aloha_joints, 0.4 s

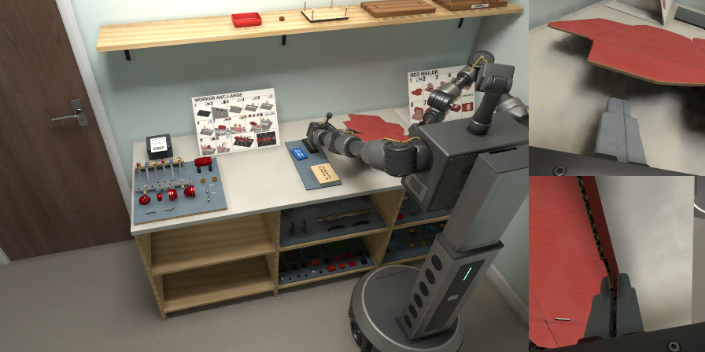R joints 108 11 -111 132 -60 -14 120, 404 -48 930, 20 21 -96, -98 7 -19, 3. L joints 66 11 -110 16 17 64 -96, 740 118 839, 23 -91 -34, -97 -24 0, 0. Torso joints 713. Base. Camera -801 983 2037, 72 -20 -66, -27 -96 0
[1.150, 0.194, -1.925, 0.272, 0.291, 1.113, -1.668, 0.00, 1.877, 0.188, -1.938, 2.296, -1.047, -0.253, 2.094, 0.02, 0.713, 0.000, 0.000, 0.000]

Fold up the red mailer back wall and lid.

[1.152, 0.146, -1.897, 0.274, 0.204, 1.064, -1.735, 0.00, 1.876, 0.191, -1.938, 2.298, -1.045, -0.255, 2.093, 0.00, 0.713, 0.000, 0.000, 0.000]
